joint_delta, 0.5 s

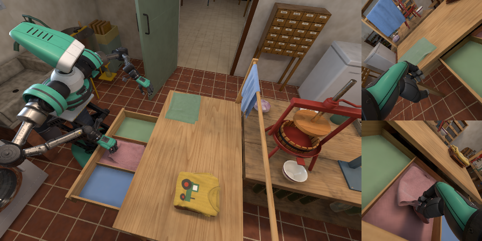R joints 30 82 -45 143 24 -63 73, 412 -230 747, 4 0 -100, 100 0 4, 0, tips 16 36 125, 22 50 126, 4 50 127, -12 47 122, -28 49 109. L joints 69 69 -51 134 52 -78 55, 495 197 883, 7 -1 -100, -99 9 -7, 31, tips 15 -24 125, 21 -69 126, 4 -70 125, -13 -70 122, -27 -72 109. Torso joints 155. Base. Camera 924 -701 1732, -11 64 -76, 97 22 5

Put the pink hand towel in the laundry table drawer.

R493486488484556484466501t502521492i498488495m501492496r500500500l500500500 L500500500500500500500501t500500500i500500500m500500500r500500500l500500500
